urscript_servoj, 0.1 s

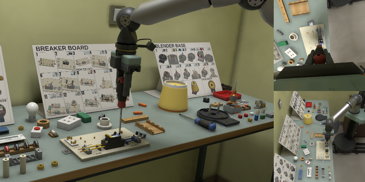R joints -20 55 -30 65 27 67 132, 699 46 197, 0 0 -100, -60 80 0, 31. Torso joints 587. Camera 601 1122 500, 5 -96 -27, -99 -7 9
servoj([-0.3407, 0.9526, -0.5310, 1.1369, 0.4686, 1.1620, 2.3123])
rq_move(182)
set_torso([0.587])

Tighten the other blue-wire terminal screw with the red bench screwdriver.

servoj([-0.3388, 0.9462, -0.5272, 1.1431, 0.4670, 1.1580, 2.2949])
rq_move(254)
